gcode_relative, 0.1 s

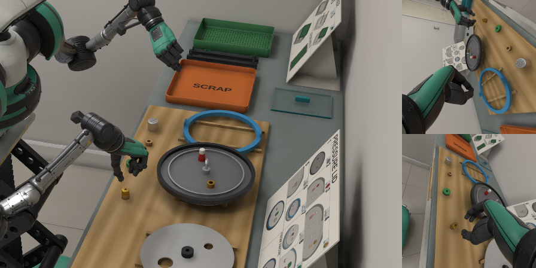R 413 -96 101, 1 0 -100, 54 84 0, 27, tips 15 26 124, 23 68 126, 6 68 125, -10 40 66, -22 39 59. L 460 301 217, 63 13 -77, -20 98 0, 0, tips 12 -41 123, 17 -49 125, 7 -45 63, -10 -43 56, -22 -42 51. Base. Camera 781 -1453 1149, -11 83 -55, 98 17 6

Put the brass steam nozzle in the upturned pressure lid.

T1 G91 G1 X-2.2 Y1.3 Z-8.4 A-0.1 B-0.1 C0.6 S27.3
